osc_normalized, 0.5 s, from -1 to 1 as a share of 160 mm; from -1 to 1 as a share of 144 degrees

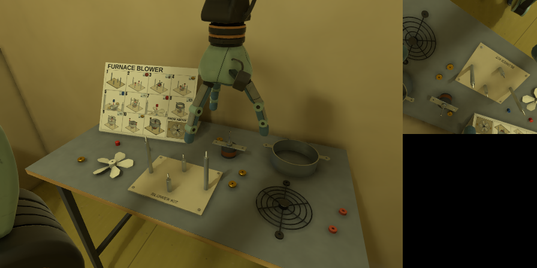R 325 -122 304, 0 0 -100, 0 100 0, 142, tips 0 -82 147, 71 41 147, -71 41 147. Base. Camera -64 -221 526, 80 29 -53, 35 -94 0

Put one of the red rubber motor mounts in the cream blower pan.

[0.000, 0.000, 0.000, 0.000, 0.000, 0.000, -1.00, 0.000, 0.000, 0.000, 0.000, 0.000, 0.000, 0.000, 0.000, 0.000, 0.371, -0.240, -0.021]
